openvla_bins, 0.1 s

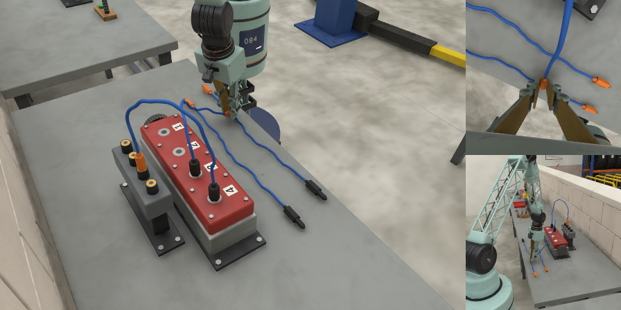R -9 -146 1231, 12 59 80, -80 -42 43, 19. Camera 798, 0 -72 -70

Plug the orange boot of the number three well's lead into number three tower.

128 128 128 128 128 128 0
